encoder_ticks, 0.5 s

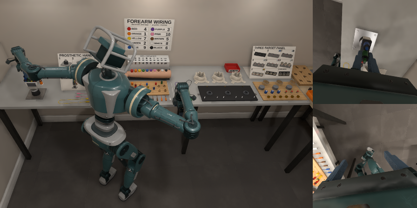R joints 108 91 -102 136 -86 94 -90, 290 -343 1022, 0 0 -100, -71 -70 0, 110. L joints 92 135 -90 62 -92 91 -123, -92 755 994, 0 0 -100, 76 65 0, 17. Torso joints 433. Base. Camera -681 -781 2120, 60 38 -71, 58 -81 6
3272,3086,887,3593,1066,3120,1026,110,3096,3587,1024,2748,1000,3078,646,17,433,0,0,2048

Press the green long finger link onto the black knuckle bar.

3272,3086,887,3593,1066,3120,1026,110,3101,3582,1016,2740,999,3072,642,0,433,0,0,2048
